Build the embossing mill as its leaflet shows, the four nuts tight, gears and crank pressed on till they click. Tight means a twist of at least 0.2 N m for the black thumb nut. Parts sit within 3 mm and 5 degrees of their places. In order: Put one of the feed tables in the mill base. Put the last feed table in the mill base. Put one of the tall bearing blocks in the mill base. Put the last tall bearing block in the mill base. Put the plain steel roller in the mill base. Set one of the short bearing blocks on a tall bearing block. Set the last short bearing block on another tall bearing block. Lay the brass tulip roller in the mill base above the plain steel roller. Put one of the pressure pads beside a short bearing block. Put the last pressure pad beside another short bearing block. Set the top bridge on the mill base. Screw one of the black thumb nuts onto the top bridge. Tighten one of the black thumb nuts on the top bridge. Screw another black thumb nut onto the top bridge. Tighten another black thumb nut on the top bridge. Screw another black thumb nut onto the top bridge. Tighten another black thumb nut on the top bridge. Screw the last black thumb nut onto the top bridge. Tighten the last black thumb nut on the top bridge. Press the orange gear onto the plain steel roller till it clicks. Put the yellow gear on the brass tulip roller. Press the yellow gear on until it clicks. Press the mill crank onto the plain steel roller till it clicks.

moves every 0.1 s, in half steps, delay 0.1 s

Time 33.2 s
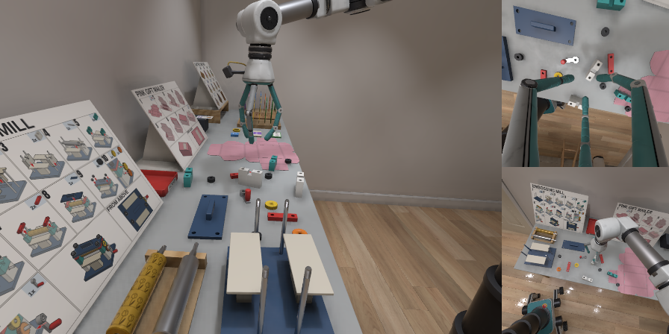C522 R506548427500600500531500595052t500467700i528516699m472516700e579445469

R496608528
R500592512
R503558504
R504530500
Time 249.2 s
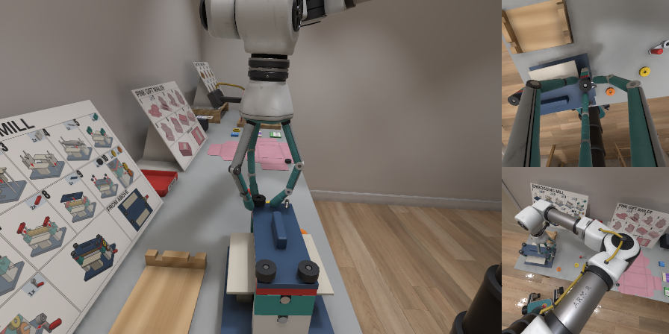C522 R508554349500600500559500581036t500476699i521512699m479512699e534460431

R501496498499346502500e499486502
R503496499499346502500
R503496499500348500500
R503498499500348500500
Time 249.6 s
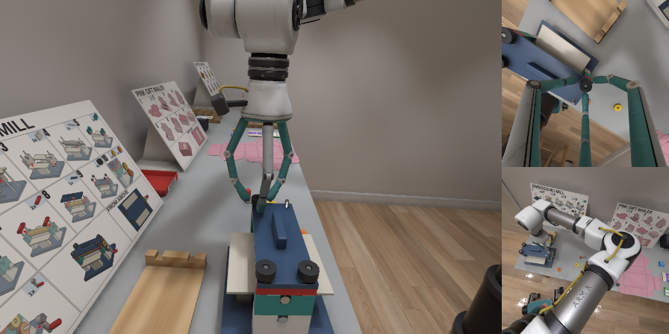C522 R507553349500600500479500598036t500476699i521512699m479512699e534459431

R501498498500348500500
R501498498500346500500
R501496498500346500500
R503496499500346500500e499488502
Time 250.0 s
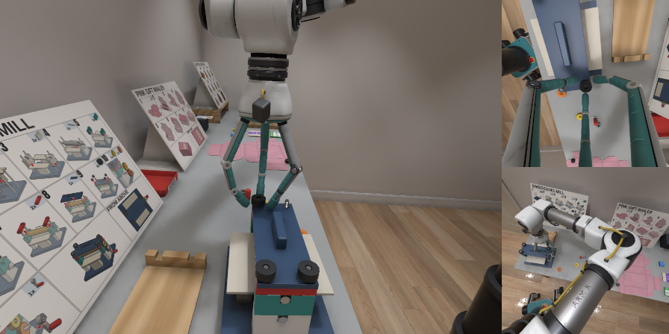C522 R507554349500600500414500551036t500476699i521512699m479512699e534458431

R503496499500348500500
R503498499500354500500
R503498499500392500500
R503498499
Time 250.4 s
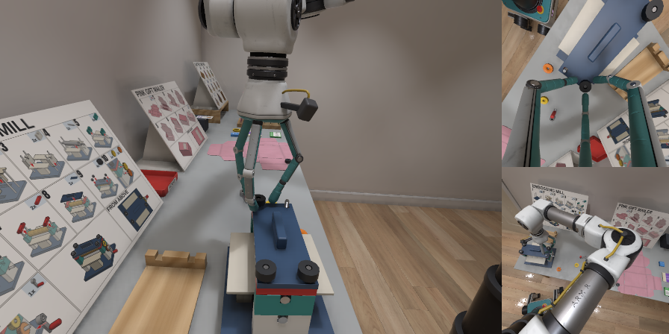C522 R507553349500600500404500472036t500476699i521512699m479512699e533456430

hold
hold
hold
hold
